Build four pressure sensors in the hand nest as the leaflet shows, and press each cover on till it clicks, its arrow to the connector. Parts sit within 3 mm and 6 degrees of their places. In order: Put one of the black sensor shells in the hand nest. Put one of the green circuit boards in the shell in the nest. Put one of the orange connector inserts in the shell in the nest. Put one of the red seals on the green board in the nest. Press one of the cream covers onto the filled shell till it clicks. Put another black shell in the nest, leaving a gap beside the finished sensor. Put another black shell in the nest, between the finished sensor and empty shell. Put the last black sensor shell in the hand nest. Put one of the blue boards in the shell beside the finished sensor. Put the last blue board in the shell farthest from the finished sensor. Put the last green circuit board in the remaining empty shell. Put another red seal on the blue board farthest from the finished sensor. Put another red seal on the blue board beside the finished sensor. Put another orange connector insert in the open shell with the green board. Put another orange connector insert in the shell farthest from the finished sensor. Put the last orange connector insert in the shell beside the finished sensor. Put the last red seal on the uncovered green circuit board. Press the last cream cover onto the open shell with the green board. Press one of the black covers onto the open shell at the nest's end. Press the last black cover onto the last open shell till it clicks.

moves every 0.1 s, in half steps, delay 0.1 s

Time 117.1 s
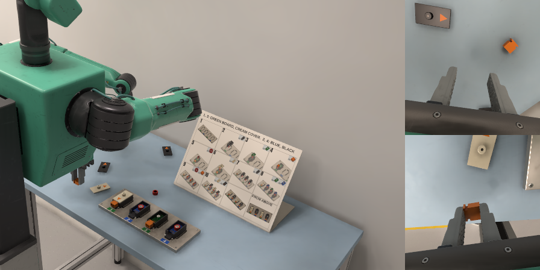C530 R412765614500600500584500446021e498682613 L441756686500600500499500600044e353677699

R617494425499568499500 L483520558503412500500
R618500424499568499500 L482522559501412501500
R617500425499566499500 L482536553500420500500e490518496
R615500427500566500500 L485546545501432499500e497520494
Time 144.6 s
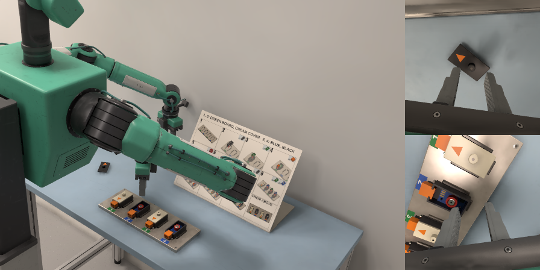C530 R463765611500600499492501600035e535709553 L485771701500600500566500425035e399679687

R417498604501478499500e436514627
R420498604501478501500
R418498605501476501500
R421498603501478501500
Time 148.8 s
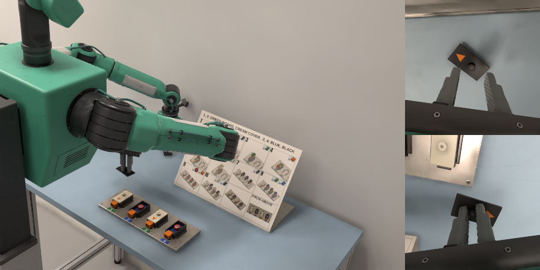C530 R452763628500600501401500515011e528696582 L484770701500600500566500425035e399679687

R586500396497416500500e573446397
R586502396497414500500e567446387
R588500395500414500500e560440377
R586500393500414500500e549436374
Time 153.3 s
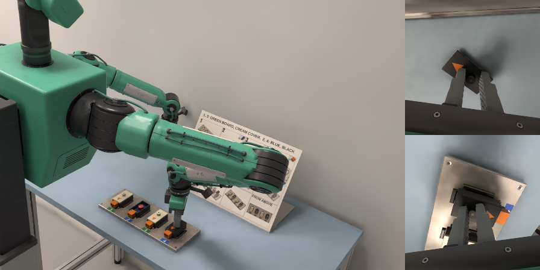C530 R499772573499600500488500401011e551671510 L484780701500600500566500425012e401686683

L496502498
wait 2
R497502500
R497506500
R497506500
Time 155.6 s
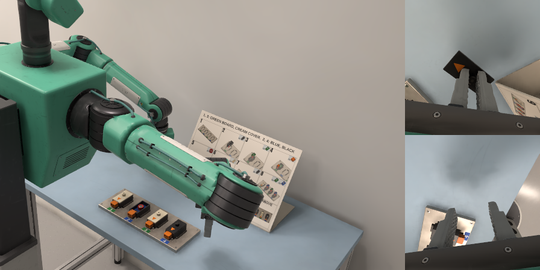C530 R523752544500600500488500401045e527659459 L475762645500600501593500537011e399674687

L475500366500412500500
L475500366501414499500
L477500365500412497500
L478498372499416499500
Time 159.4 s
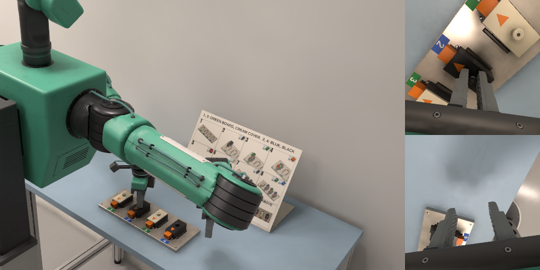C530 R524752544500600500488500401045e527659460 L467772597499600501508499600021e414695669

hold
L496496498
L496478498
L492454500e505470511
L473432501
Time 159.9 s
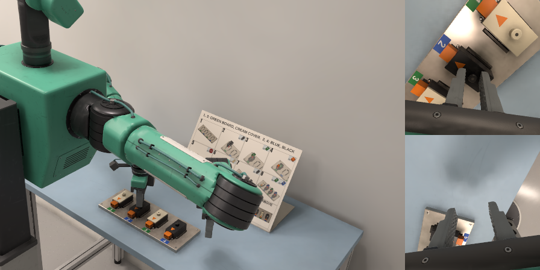C530 R524752544500600500488500401045e527659460 L467769597498600501508500600020e414695670

L455418502499500499540
L441416501499500499540
L438418501500500500540
L443428501500500500540
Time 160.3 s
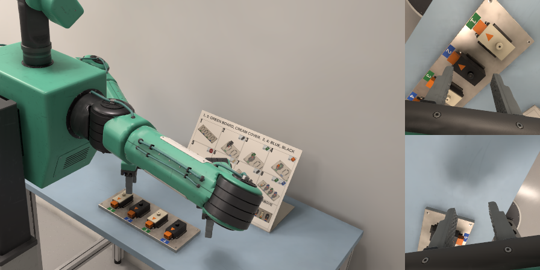C530 R524752544500600500488500401045e527659460 L457752597500600500509500600065e412686676

L452440502500500500537
L462454500
L472468499
L483482500500500500500
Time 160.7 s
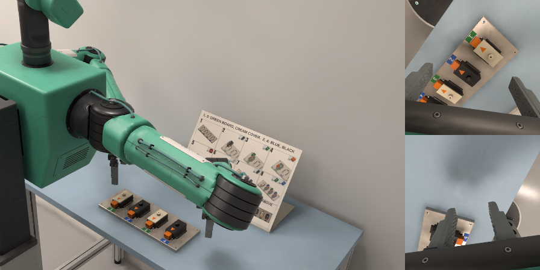C530 R524752544500600500488500401045e527659460 L448741597500600500509500600110e408680680

hold
hold
hold
hold
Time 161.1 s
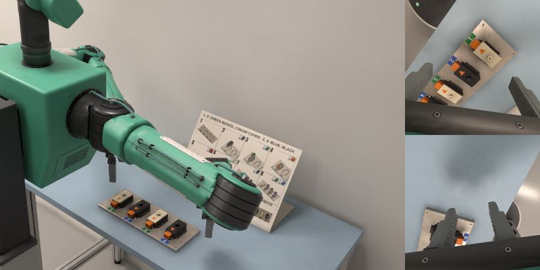C530 R524752544500600500488500401045e527659460 L447739597500600500509500600110e408679681

hold
hold
hold
hold
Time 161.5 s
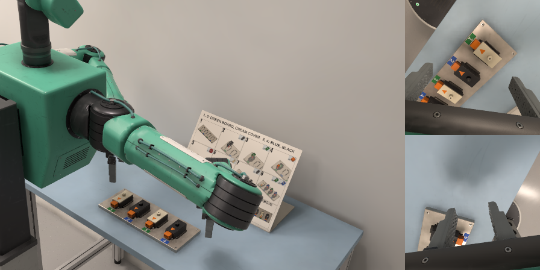C530 R524752544500600500488500401045e527659460 L447739597500600500509500600110e408679681

hold
hold
hold
hold
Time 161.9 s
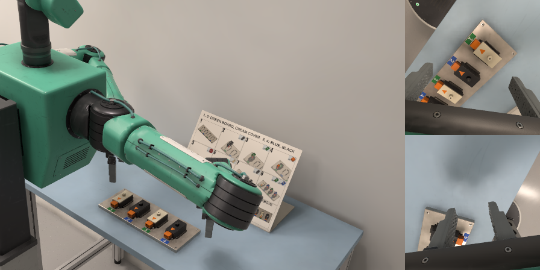C530 R524752544500600500488500401045e527659460 L447739597500600500509500600110e408679681

done
